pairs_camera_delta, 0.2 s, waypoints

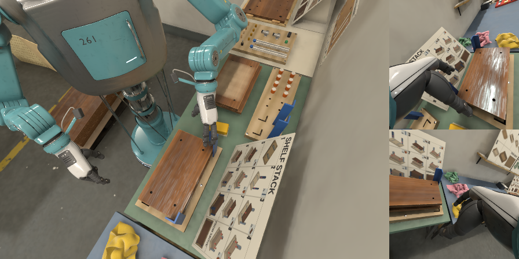R -285 122 617, 29 33 90, 40 81 -42, 47, tips 16 4 125, 16 89 125, 6 44 74. L 20 -4 657, -17 52 84, -39 -82 43, 96, tips 15 13 123, 24 -105 125, 6 -106 125. Base. Camera 808, -6 -45 -89

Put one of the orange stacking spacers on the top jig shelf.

R: position x=+1 y=+0 z=+0 grip=-1 thumb thumb_x=+0 thumb_y=+0 thumb_z=+0 index index_x=+1 index_y=+0 index_z=+0 middle middle_x=+0 middle_y=+0 middle_z=+0 | L: position x=+1 y=+0 z=+0 thumb thumb_x=+0 thumb_y=+0 thumb_z=+0 index index_x=+0 index_y=+0 index_z=+0 middle middle_x=+0 middle_y=+0 middle_z=+1
